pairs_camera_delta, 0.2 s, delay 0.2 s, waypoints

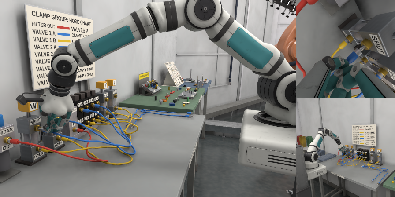R -323 103 746, -35 83 43, 34 -32 88, 12, tips 0 -3 142, -20 6 93, 16 22 147, -6 11 148, 12 4 124. Base. Camera 393, 1 -98 -22

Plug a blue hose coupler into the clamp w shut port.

position x=-1 y=-1 z=-1 rotation rx=+0.0 ry=-2.0 rz=+0.0 grip=-3 thumb thumb_x=+0 thumb_y=+6 thumb_z=-6 index index_x=+0 index_y=+0 index_z=+1 middle middle_x=+0 middle_y=+0 middle_z=+0 ring ring_x=+2 ring_y=-6 ring_z=-3 little little_x=+0 little_y=+0 little_z=+0 | base forward=+0 left=+0 turn_left=+0.0
